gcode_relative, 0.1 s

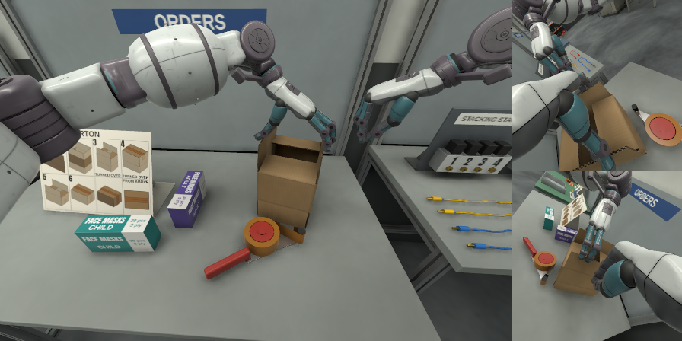R 689 -289 326, 3 8 -100, 54 84 9, 0, tips 19 59 150, 28 68 155, 6 62 153. L 714 -99 289, 0 0 -100, 31 95 0, 119, tips 22 36 137, 30 -152 138, 6 -153 139. Base. Head 0 38. Camera 238 0 570, 79 0 -62, 0 -100 0

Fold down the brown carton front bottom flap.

T1 G91 G1 X-2.7 Y1.9 Z-1.9 A1.2 B-0.7 C1.1 S0.0
T2 G91 G1 X-0.1 Y0.0 Z9.5
T2 M100 (thumb) -1.2 1.0 0.6
T2 M100 (index) 0.0 2.2 3.8
T2 M100 (middle) 0.0 3.3 3.7
